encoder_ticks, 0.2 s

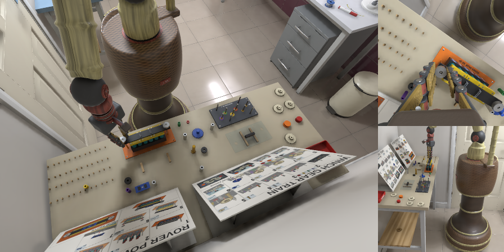R joints 39 12 39 98 1 32 117, 423 -316 104, 1 0 -100, -40 92 0, 24. Torso joints 250. Base. Camera 812 -298 774, -38 29 -88, 57 82 2
2494,2180,2487,3160,2058,2407,3375,24,250,0,0,2048

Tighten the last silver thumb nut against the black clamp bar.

2494,2180,2487,3160,2058,2408,3374,35,250,0,0,2048
